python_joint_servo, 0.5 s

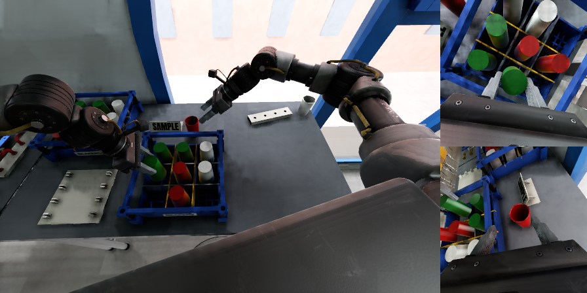R joints 78 36 -81 88 -50 13 -106, 608 -103 990, 13 72 -68, 94 -31 -14, 76. L joints 93 33 -95 122 -66 1 -91, 441 113 981, 0 -34 -94, -100 0 0, 48. Torso joints 764. Base. Head -17 54. Camera 120 -22 1450, 56 -17 -81, -29 -96 0
right.servo_j([1.358, 0.636, -1.406, 1.543, -0.878, 0.232, -1.847])
right.gripper.move(0.076)
left.servo_j([1.631, 0.579, -1.660, 2.131, -1.148, 0.018, -1.587])
left.gripper.move(0.048)
torso.move(0.764)
base.move(0.000, 0.000, 0.000)
head.move(-0.299, 0.949)

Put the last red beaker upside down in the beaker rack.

right.servo_j([1.381, 0.568, -1.475, 1.501, -0.876, 0.128, -1.968])
left.servo_j([1.632, 0.580, -1.659, 2.130, -1.148, 0.020, -1.589])
left.gripper.move(0.038)
